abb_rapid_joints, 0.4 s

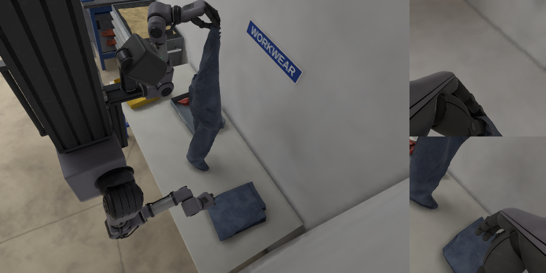R joints -13 -6 115 6 -64 -19, 411 -215 1107, 5 1 -100, 97 25 5, 83, tips 15 -2 124, 25 96 126, 5 96 125, -15 95 122, -38 95 107. L joints 75 5 116 32 -90 7, 567 182 1871, 78 -41 -47, -42 22 -88, 0, tips 14 -39 124, 21 -49 125, 5 -51 126, -11 -47 122, -28 -48 109. Torso joints 793. Base. Camera 14 -541 2415, 39 43 -81, 86 -48 16
T_ROB_R: MoveAbsJ [-12.5,-6.4,114.6,5.8,-63.7,-19.1], vmax, fine, tool0;
T_ROB_R: g_MoveTo 82.9;
T_ROB_R: Set_thumb [15.2,-1.9,124.2];
T_ROB_R: Set_index [25.0,96.0,125.5];
T_ROB_R: Set_middle [5.0,96.0,125.4];
T_ROB_R: Set_ring [-15.1,95.5,122.0];
T_ROB_R: Set_little [-38.1,94.6,106.9];
T_ROB_L: MoveAbsJ [74.8,4.9,116.1,32.0,-89.7,6.9], vmax, fine, tool0;
T_ROB_L: g_MoveTo 0.0;
T_ROB_L: Set_thumb [13.6,-38.7,124.2];
T_ROB_L: Set_index [20.6,-49.3,125.3];
T_ROB_L: Set_middle [5.0,-51.0,126.5];
T_ROB_L: Set_ring [-10.8,-47.3,122.1];
T_ROB_L: Set_little [-28.3,-48.2,108.8];
Set_torso [792.7];
Set_base [0.0,0.0,0.0];

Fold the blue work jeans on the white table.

T_ROB_R: MoveAbsJ [-12.6,-6.4,114.6,5.8,-63.6,-19.1], vmax, fine, tool0;
T_ROB_R: g_MoveTo 83.3;
T_ROB_R: Set_thumb [15.1,-1.9,124.2];
T_ROB_R: Set_index [24.8,96.1,125.5];
T_ROB_R: Set_middle [5.0,95.8,125.7];
T_ROB_R: Set_ring [-15.1,95.6,122.0];
T_ROB_R: Set_little [-38.2,94.2,107.2];
T_ROB_L: MoveAbsJ [74.9,4.9,116.1,32.0,-89.6,7.0], vmax, fine, tool0;
T_ROB_L: Set_thumb [20.1,-74.9,105.1];
T_ROB_L: Set_index [18.6,-28.0,114.5];
T_ROB_L: Set_middle [5.0,-38.8,119.6];
T_ROB_L: Set_ring [-11.3,-47.8,121.8];
T_ROB_L: Set_little [-28.7,-48.9,109.7];
Set_base [-94.9,17.7,0.0];
